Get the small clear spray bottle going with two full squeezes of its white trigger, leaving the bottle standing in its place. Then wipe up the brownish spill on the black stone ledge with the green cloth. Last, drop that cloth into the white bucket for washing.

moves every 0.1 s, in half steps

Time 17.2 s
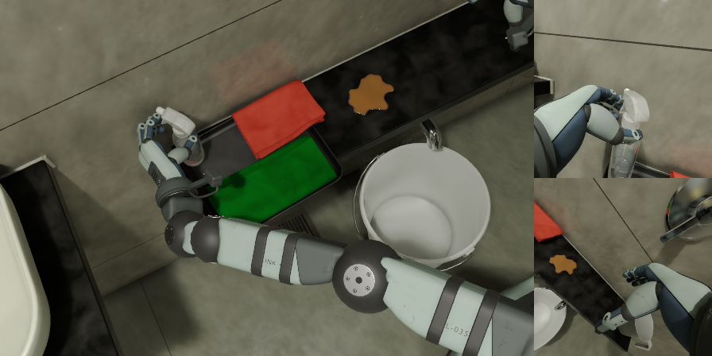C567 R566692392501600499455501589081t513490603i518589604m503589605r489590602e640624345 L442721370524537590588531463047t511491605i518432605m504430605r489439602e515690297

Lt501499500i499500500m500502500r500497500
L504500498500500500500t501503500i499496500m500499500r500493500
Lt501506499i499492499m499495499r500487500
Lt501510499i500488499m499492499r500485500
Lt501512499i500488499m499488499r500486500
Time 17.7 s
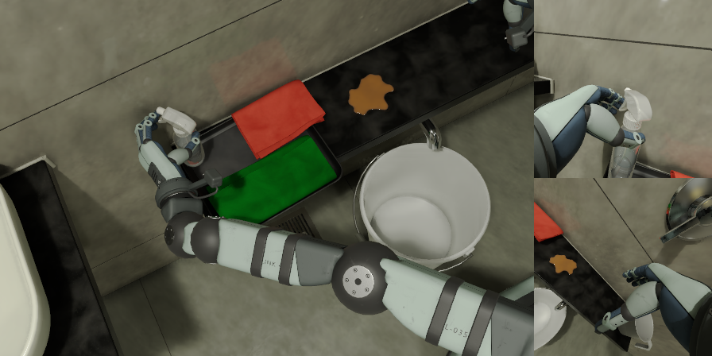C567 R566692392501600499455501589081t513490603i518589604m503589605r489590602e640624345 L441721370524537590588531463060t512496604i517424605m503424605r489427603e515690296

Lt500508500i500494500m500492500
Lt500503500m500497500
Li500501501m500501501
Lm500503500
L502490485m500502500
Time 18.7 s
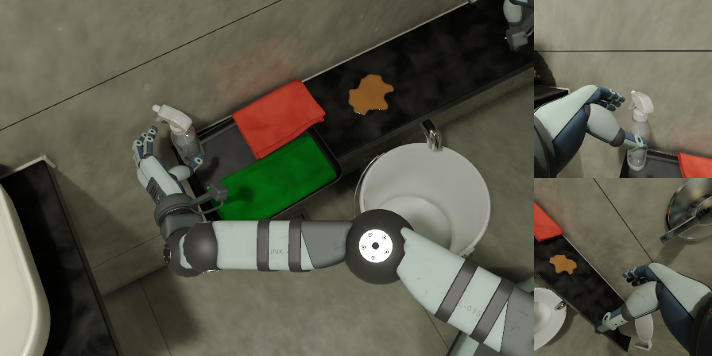C567 R566692392501600499455501589081t513490603i518589604m503589605r489590602e640624345 L444717358520552583586532459073t513503604i517418606m503418605r489418603e518681304

L535482467467500518500
L535484467467498518500
L534484469467498518500
L534488469467500518500
L535490471465502517500
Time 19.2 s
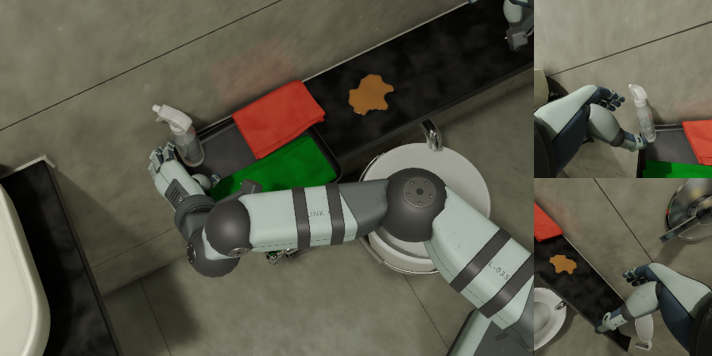C567 R566692392501600499455501589081t513490603i518589604m503589605r489590602e640624345 L452715349508577564581533451073t513503604i517418606m503418605r489418603e529678316

L537494475465504517500
L538502482468508516500
L537512487468512516500
L535522495469516515500
L535530504473522512500e511502509
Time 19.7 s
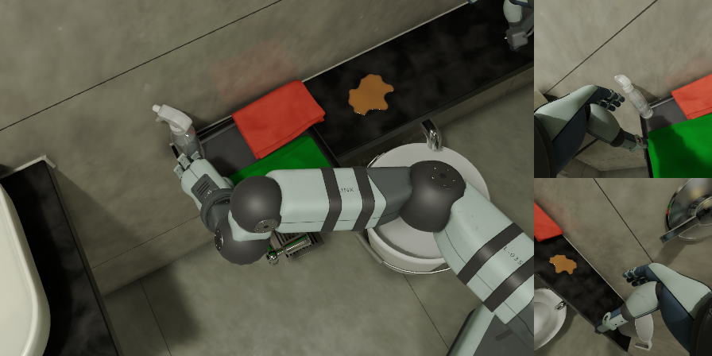C567 R566692392501600499455501589081t513490603i518589604m503589605r489590602e640624345 L460718345500592540572528436073t513503604i517418606m503418605r489418603e536684321

L534538512475526507500e506486506
L536542518476530505500e503486506
L533546519478530506500e504490505
L532546520478530506500e505490503
L531546522479530504500e502490501
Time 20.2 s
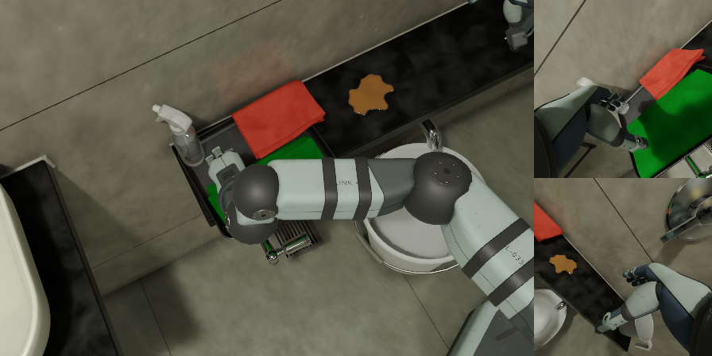C567 R566692392501600499455501589081t513490603i518589604m503589605r489590602e640624345 L469732350502598517548514413073t513503604i517418606m503418605r489418603e537681322

L533546523479530504500e502492504
L530542519481528505500e504498500
L528538516484524505500e503502502
L521528512486518504500e503498499
L514518508490512501500e497498501
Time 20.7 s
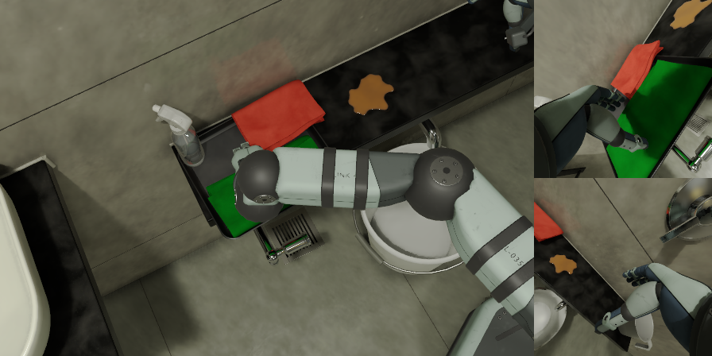C567 R566692392501600499455501589081t513490603i518589604m503589605r489590602e640624345 L475742354500600502527502404073t513503604i517418606m503418605r489418603e538680323

L509508505495506502500
L504502500
hold
hold
hold
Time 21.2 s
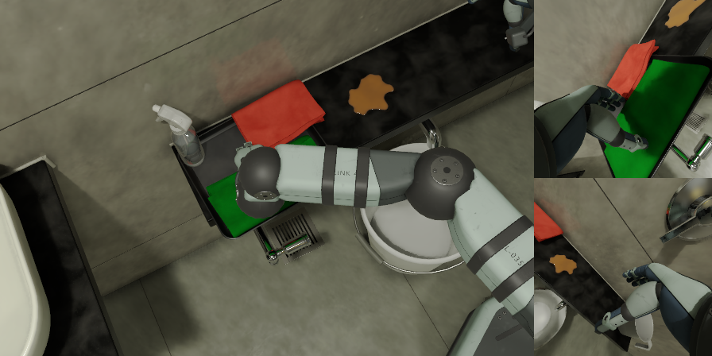C567 R566692392501600499455501589081t513490603i518589604m503589605r489590602e640623345 L476743354500600500526500403073t513503604i517418606m503418605r489418603e539680323

hold
hold
L504496498
hold
hold
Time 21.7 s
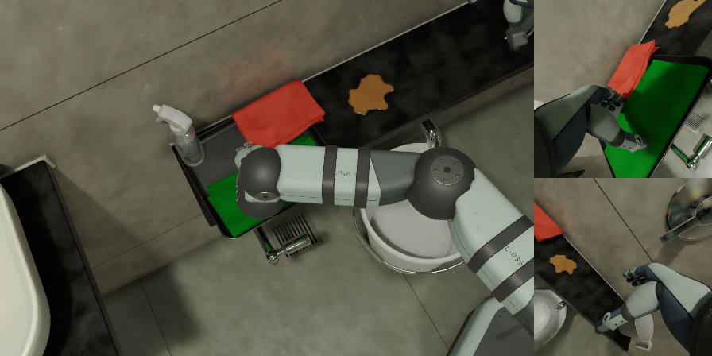C567 R566692392501600499455501589081t513490603i518589604m503589605r489590602e640623345 L476743354500600500526500403073t513503604i517418606m503418605r489418603e539680323

L503496499
hold
L503498499t500497501i500501500m500503500r500501500
L503504499t500496501i501500500m500501500r500503500
L503508499t500488501i500504501m500503500e498498496
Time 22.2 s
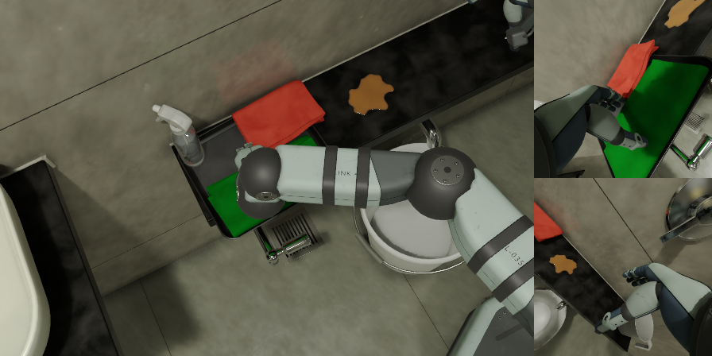C567 R566692392501600499455501589081t513490603i518589604m503589605r489590602e640623345 L476744354500600500526500403069t513500605i518418606m503420605r489420603e539680323

L503510499t500499500i500501500r500500499e497498498
L501508498t500499500r500501500e494496499
L501508498t500505499i500500499m500500501r500500499e497502498
L502508501t500502499i500501499m500500501r500501500
L502510501t500502500i500501500m501500500
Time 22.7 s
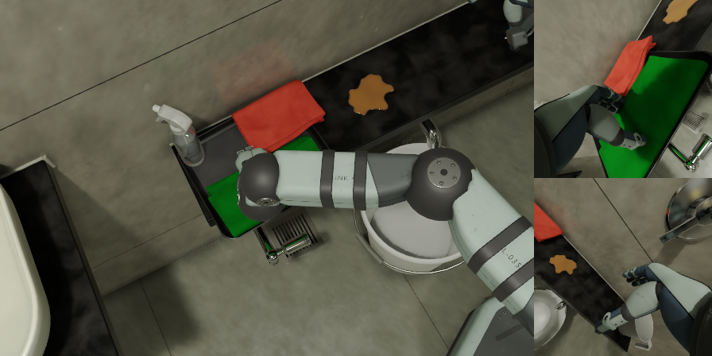C567 R566692392501600499455501589081t513490603i518589604m503589605r489590602e640623345 L476746355500600500526500403066t513499604i517421605m503421606r489421602e538680323

L502510501m500500499
L503508499
L503510499
L501512498
L501498498m500499501
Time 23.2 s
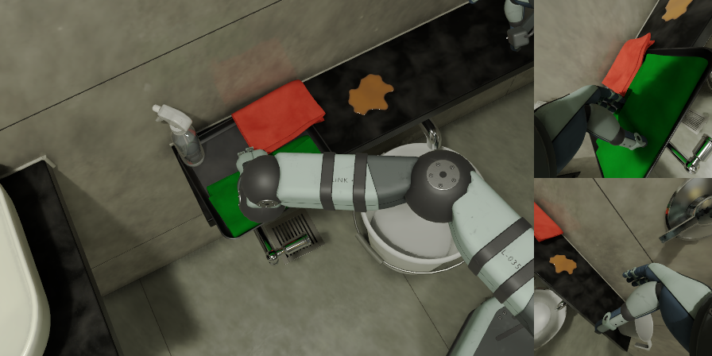C567 R566692392501600499455501589081t513490603i518589604m503589605r489590602e640624345 L476748355499600501526501403066t512501605i517422606m504422605r489421602e538681323

Lt500499500
hold
hold
hold
Li501500499
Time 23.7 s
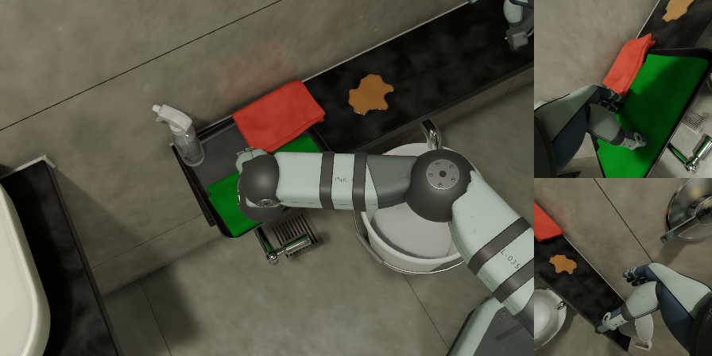C567 R566692392501600499455501589081t513490603i518589604m503589605r489590602e640624345 L476748355499600500526501403066t513500605i517421606m504422605r489421602e538680323

Lt500499500m500501500r500502500
L504502498t500496500i500503500m500505500r500505500
Li500507500r500505500
L503504499t500495500m500505500r500505500
Lt500495500i500506500m500505500r500505500
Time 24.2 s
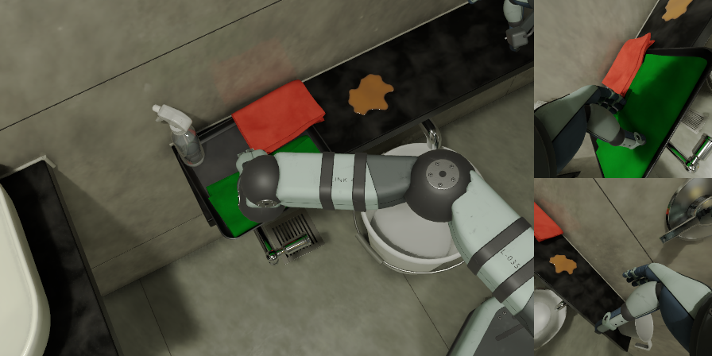C567 R566692392501600499455501589081t513490603i518589604m503589605r489590602e640624345 L476748355499600500526500403058t513498604i518427605m504427605r489427602e538681323

Lt500495500i500506500m500505500r500505500
L503504499t500495500i500506500m500505500r500505500
Lt500495500i500506500m500505500r500505500
Lt500494500i500505500m500505500r500505500
Li500505500m500505500r500505500
